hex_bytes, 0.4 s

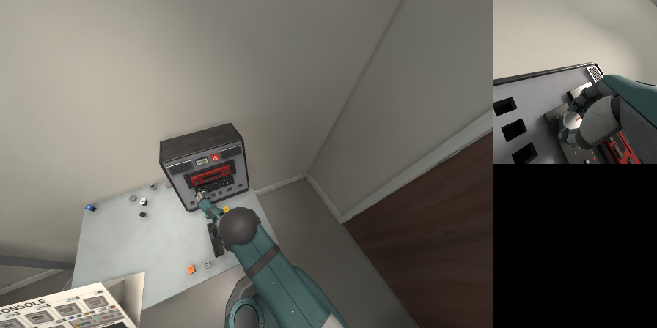R -209 726 349, -35 36 86, -53 -84 13, 28, tips 14 24 124, 21 66 125, 4 67 125. Base. Head 60 54. Camera 889, 0 81 59, 100 0 0

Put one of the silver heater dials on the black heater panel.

7FE7F381A800800800DDD8087CD8158038288167FC80E807800800800800800
